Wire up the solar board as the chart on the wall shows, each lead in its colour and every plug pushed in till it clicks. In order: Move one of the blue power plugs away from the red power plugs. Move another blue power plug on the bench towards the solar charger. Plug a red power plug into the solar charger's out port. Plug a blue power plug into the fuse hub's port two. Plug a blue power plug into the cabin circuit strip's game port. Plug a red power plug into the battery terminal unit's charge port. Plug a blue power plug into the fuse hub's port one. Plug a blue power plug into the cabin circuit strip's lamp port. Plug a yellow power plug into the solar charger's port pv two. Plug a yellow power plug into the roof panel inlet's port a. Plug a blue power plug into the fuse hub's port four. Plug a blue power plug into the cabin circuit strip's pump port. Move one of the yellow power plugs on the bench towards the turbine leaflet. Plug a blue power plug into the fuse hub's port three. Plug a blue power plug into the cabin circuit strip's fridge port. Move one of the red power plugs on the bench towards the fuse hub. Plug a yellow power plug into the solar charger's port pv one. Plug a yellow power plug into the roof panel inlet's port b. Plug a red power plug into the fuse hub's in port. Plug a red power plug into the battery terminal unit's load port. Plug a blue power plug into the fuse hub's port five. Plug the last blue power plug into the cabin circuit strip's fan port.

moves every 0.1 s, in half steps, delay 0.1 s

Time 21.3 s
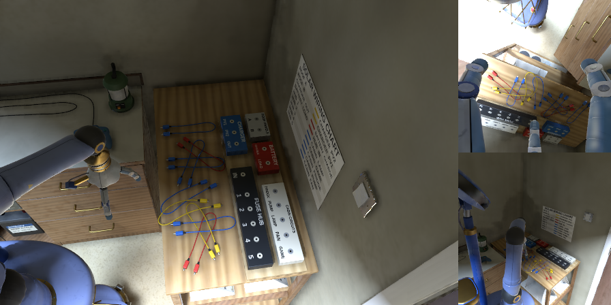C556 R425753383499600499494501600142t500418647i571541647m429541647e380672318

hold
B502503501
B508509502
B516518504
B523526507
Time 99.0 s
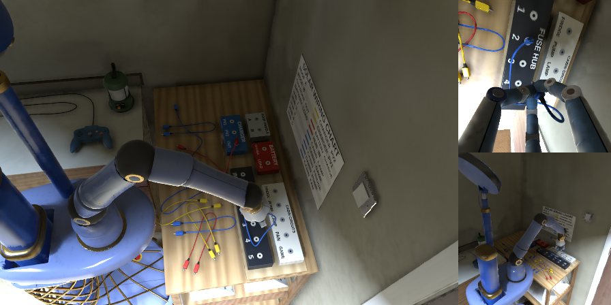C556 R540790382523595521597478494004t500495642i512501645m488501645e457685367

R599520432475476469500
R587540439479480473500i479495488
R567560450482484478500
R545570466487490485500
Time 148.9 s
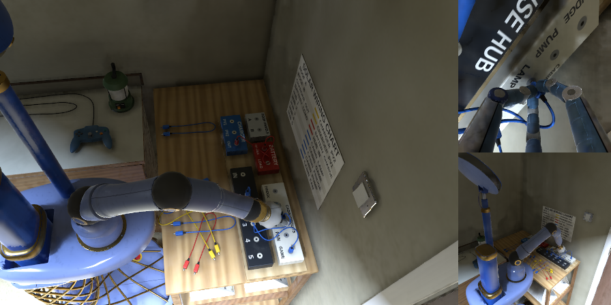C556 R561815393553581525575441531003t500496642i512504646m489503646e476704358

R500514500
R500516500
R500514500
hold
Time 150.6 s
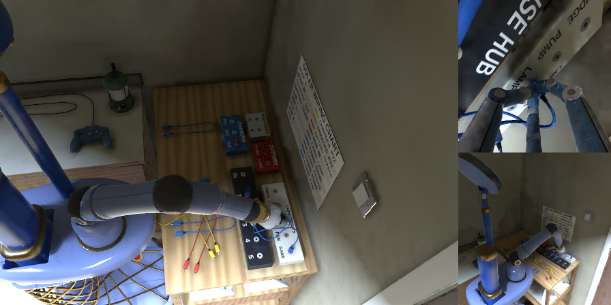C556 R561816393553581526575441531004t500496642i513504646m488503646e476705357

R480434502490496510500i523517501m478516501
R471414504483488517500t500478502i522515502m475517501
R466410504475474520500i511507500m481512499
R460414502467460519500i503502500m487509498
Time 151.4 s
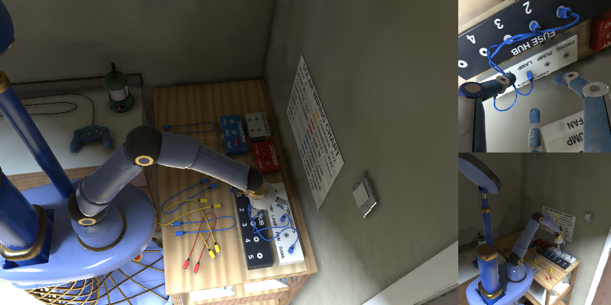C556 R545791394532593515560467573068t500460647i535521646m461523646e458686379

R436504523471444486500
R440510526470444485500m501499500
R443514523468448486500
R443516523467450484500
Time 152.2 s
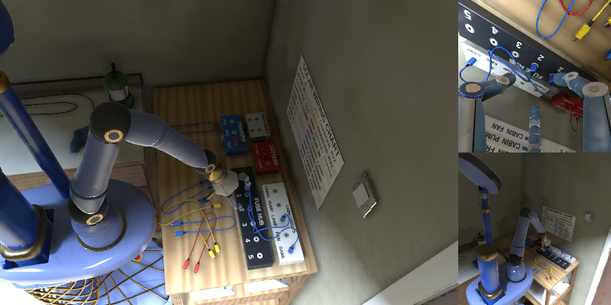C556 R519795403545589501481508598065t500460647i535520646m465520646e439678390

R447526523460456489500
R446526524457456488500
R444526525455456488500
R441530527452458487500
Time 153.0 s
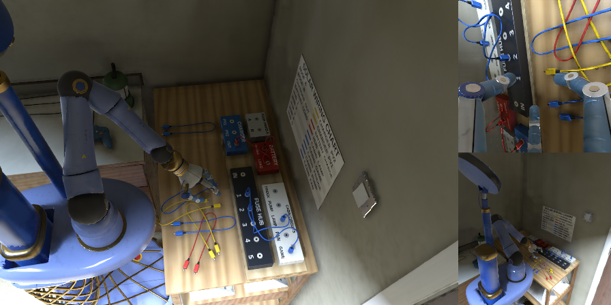C556 R495808413564575483436564543065t500460647i535520646m465520646e399704438

R477558506477482499500
R487544502490492500500
R496526501
hold
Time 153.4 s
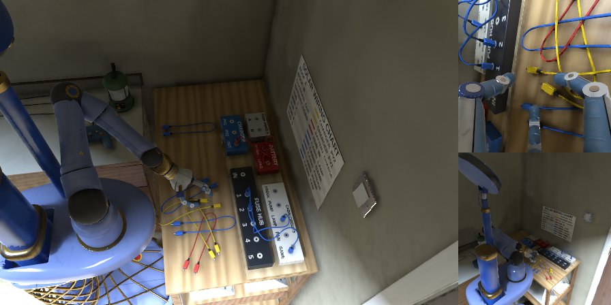C556 R489819415569569479434572520065t500460647i535520646m465520646e387724447

hold
hold
R500506497t500505500i496498500m504498500
R500512497t500511500i492495500m509495500
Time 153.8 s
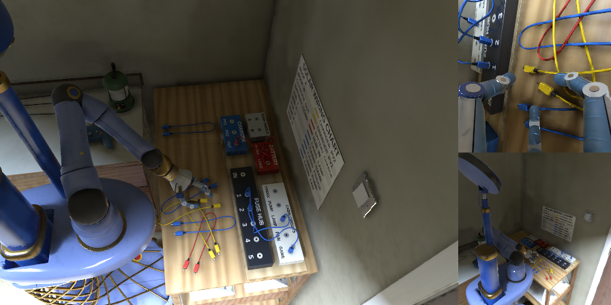C556 R489820415569570479433572520065t500460647i535520646m465520646e387726448

R500516500t500513500i490494500m510494500
R500518500t500513500i490494500m510494500
R502518499501500502500t500506500i490494500m510494500
R502518499t500506500i496497500m504498500
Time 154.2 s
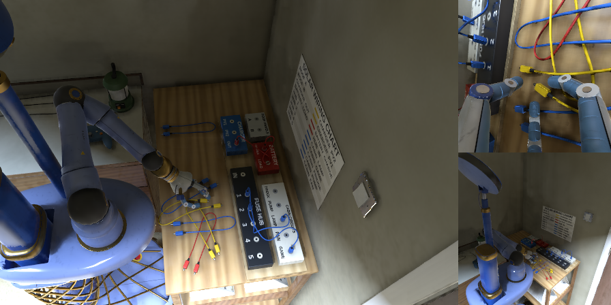C556 R489824415569570479433572520038t500475647i524514647m476514647e387730449

R500516500i496497500m505498500
R498512501t500504499i497498499m503498499
R500506500t500507497i491495496m509495496
Rt500502500i498500500m501499500
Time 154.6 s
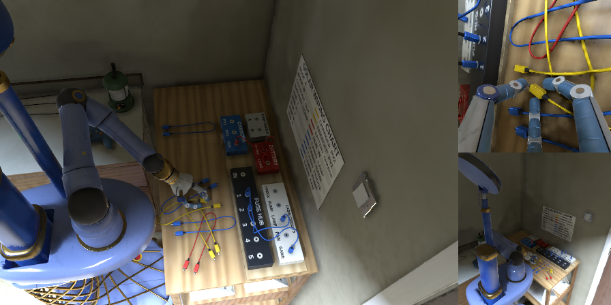C556 R489827415568570480433571521027t500479647i520510646m481511647e387733450

Rt500498501
hold
hold
hold
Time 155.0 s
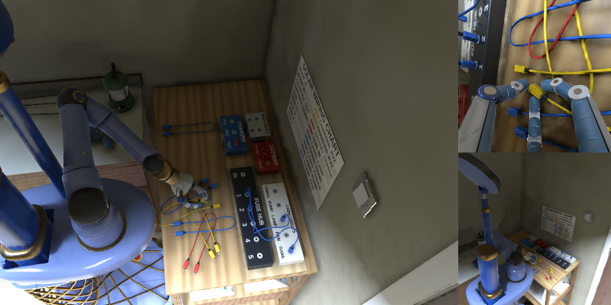C556 R490827415568570480433571521024t500480647i517510646m483510646e388733450

R500504500t500505500i497498501m503498501
R500508500i492496500m508495500
Rt500505500i496498500m504498500
Rt500505500m503500500
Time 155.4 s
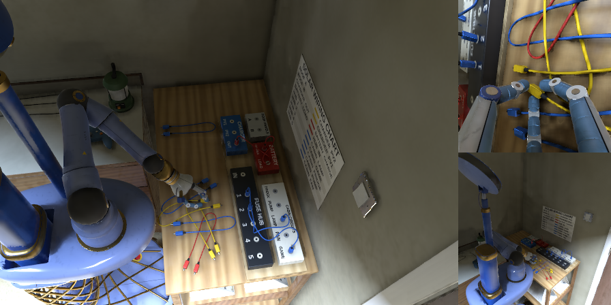C556 R489828415568570480433571521017t500483647i515507647m485507647e387734451

Rt500502499i496500499m504500499
R500500500t500507496i488495494m512495494
R500494500t500513493i480491489m520491489
R502484499t500515492i476489485m524489485
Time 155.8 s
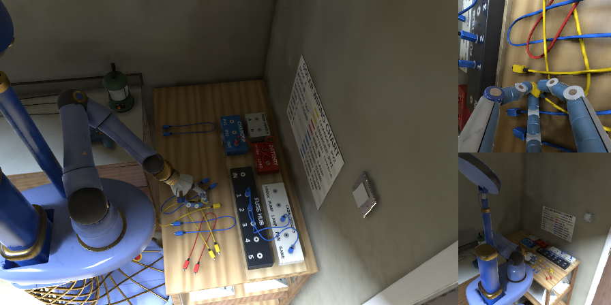C556 R489828415568570480433571521011t500488645i513505646m487505647e387734451

R502470499m524490485
R500460500t500510494i478490486
R500458500t500505497i479493488m521492487
R500462500t500504498i480494489m520493488
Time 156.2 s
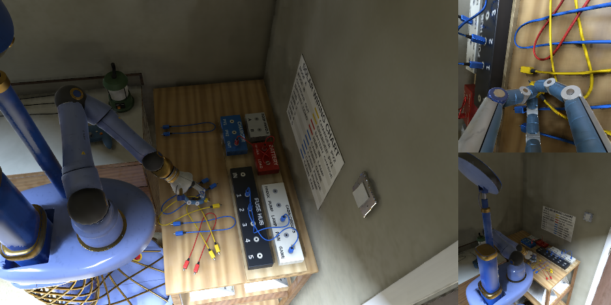C556 R489821415568570480433571521002t500497641i512501645m488502646e388724447

R500476500t500503498i481494489m520494489
Ri481495489m519494489
Rt500503498i482495490m518494490
Rm518495490
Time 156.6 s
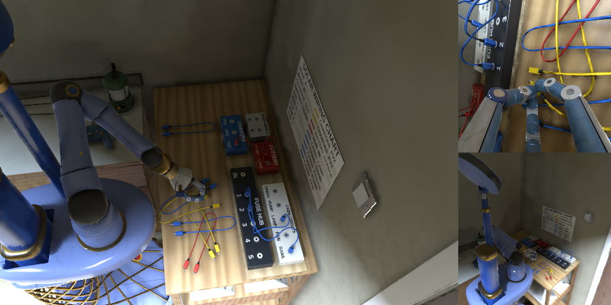C556 R489817415568570480433571521003t500496642i512502646m488502646e388720446

Rt500505497i480494488m521493488
Rt500508495i475491484m525491484
Rt500509495i475491483m526490483
hold
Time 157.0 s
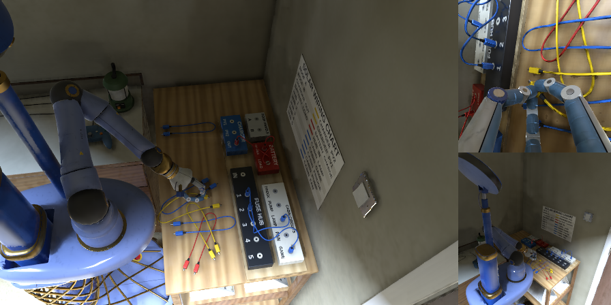C556 R489817415568570480433571521002t500496641i512501645m488502646e388720446

Ri474491483
hold
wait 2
Re490512503
Re483522504
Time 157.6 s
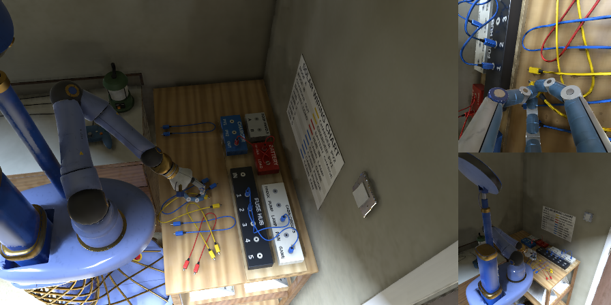C556 R489817415568570480433571521002t500497641i512501645m488502646e387721446

Re481524504
Re479530505
R500494500e480524502
R498472501e491476487
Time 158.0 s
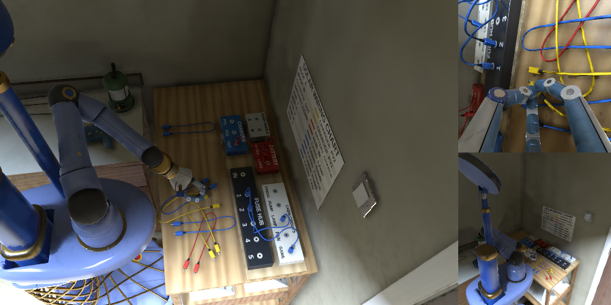C556 R490817415568570480433571521002t500497641i512501645m488502646e384726447

R497450502e512416465
R489434505e537358432
R487424509e569322393
R480412514499502498500e582322353
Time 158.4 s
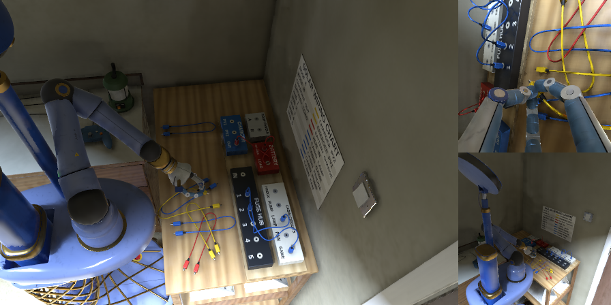C556 R487806416568571480432571521002t500497641i512501645m488502646e390699432

R477398523e570354328
R464390525e554394324
R456388528499502498500e556428333
R452392536e563458360
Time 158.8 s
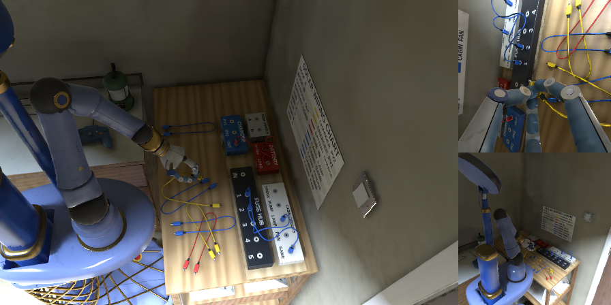C556 R481783421568570480433571521002t500497641i512501645m488502646e405673394

R449398549e554480403
R445404561e526492454
R443414572
R444428584502506499500t500507496m526492483
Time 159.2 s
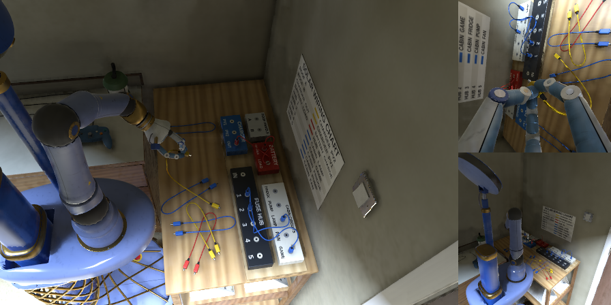C556 R472764430568570480433571521002t500498641i512501645m488502646e413671380

R451446596513514498500
R470468600525524494500e427518581
R500494590536536492500t500506496i473492482m527492483
R524512579543544492500
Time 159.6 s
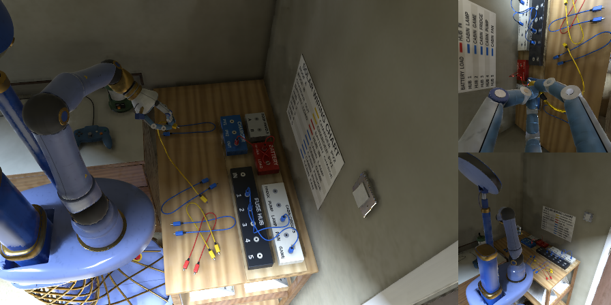C556 R462752452568571479440569539001t500498641i512501645m488502646e399675396

R540524563547546491500e488530572
R545530549546546489500e509524557
R545530539547546491500
R543532536547544491500
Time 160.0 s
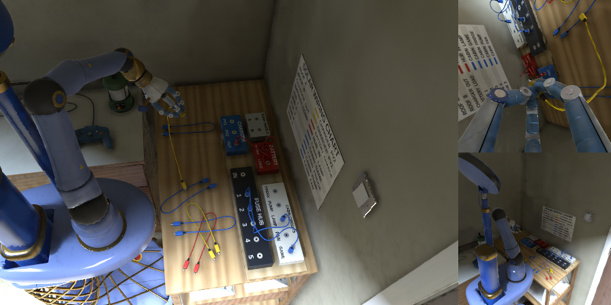C556 R471757465566572479466553578001t500498641i512501645m488502646e397681411

R543532533546546492500
R544532530546546492500m527493483
R543532526546546492500i473493482
R542530524546548492500
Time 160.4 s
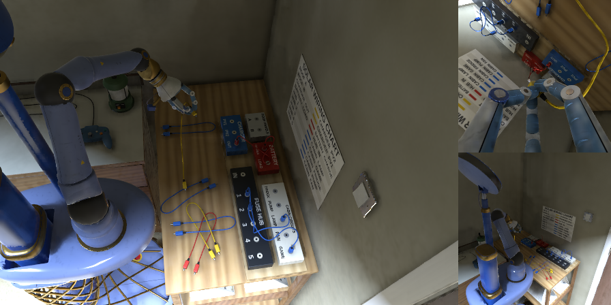C556 R479763471564574481496528596001t500498641i512501645m488502646e398686419

R543530523545548490500
R543532523545548490500
R541532523544548493500
R541530523544548493500e512540541
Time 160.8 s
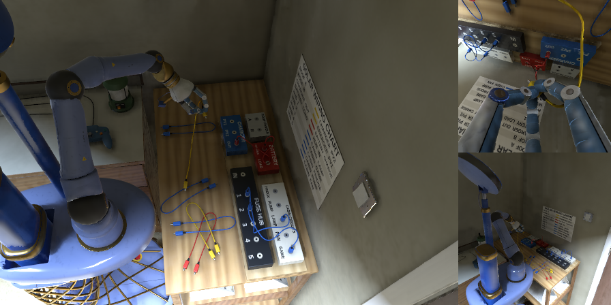C556 R488769476563576482533495594001t500498641i512501645m488502646e400694429

R542532522543548492500
R542534524543548492500i472493482
R543534523543548492500
R543536523541548493500t500505497
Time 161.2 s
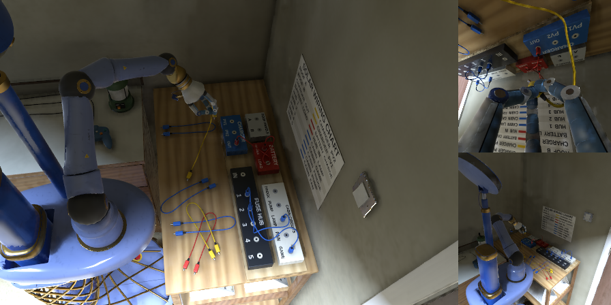C556 R498777482561578484566462564001t500498641i512501645m488502646e405705440

R543538523543548494500
R546542524543548494500
R547546525541550493500
R546554524540550494500m528493483
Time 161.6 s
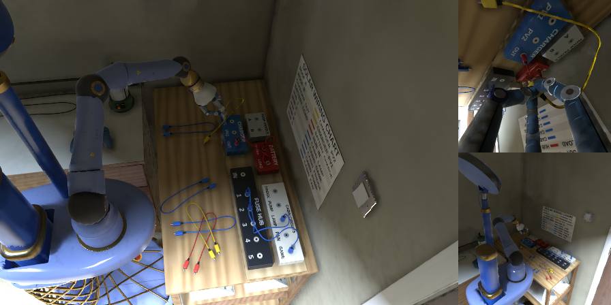C556 R507785487559579485580446527001t500498641i512501645m488502646e411713445

R542568522540548494500
R534576517534540496500m528493482
R521576512522526497500i472494481
R510566507512512499500t500507495
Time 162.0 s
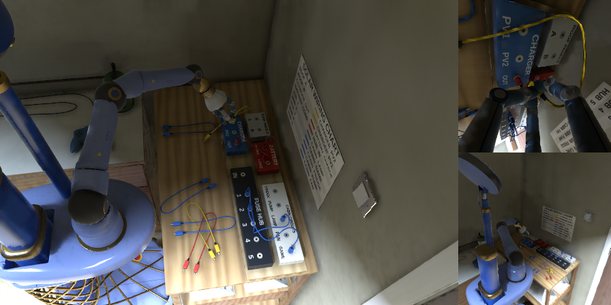C556 R517801492557581486578441478001t500498641i512501645m488502646e420730452

R504552502
R502534499502500499500
R500514500t500506496i472494482
hold
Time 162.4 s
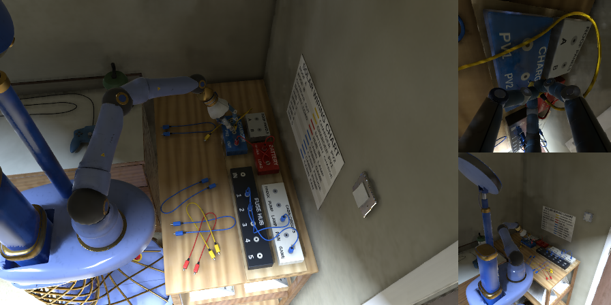C556 R518811493557581487577441474001t500499640i511501645m488502646e421735453

hold
hold
R497502500497500495500
R496506501495500489500
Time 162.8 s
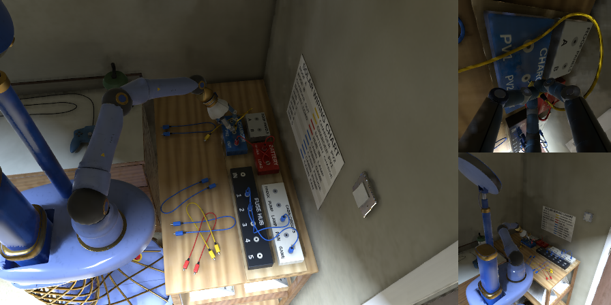C556 R518811493559580486576440474001t500499640i511501645m488502646e421736453

R496508501494500487500
R496506501494500487500
R497506500496500491500
R497506500
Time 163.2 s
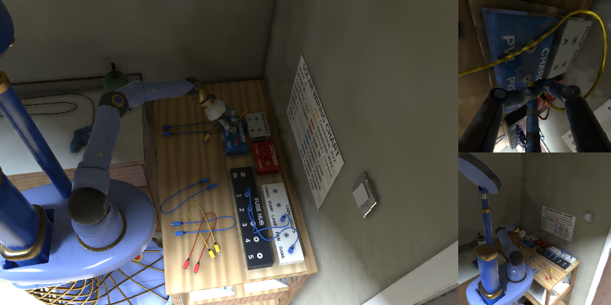C556 R517812493565574483571433477001t500499640i511501645m488502646e417740455

R500506500
R500506500
R500508500
R500510500t500505497i476491484m524491484
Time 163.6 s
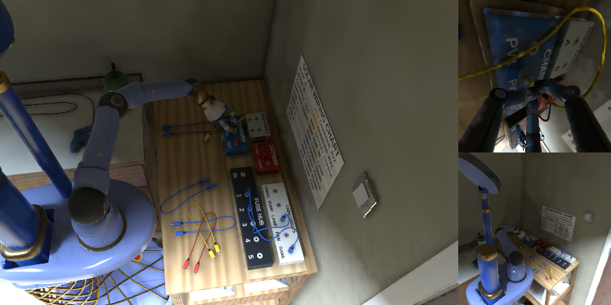C556 R517814493566574483570432477000t500500640i511502645m490502645e416742455

R500510500i476491483
R500498500
hold
Rm524492484
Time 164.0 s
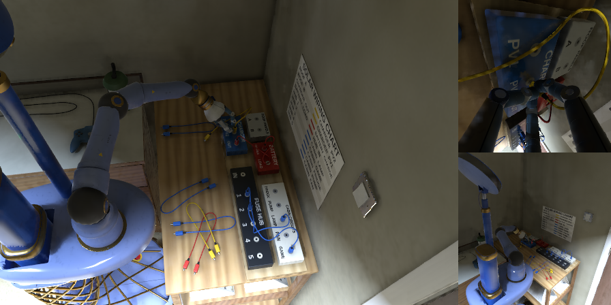C556 R517814493565574483570432477000t500499640i511501645m489500645e416742455

hold
R500498500
hold
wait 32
R497500500500500497500
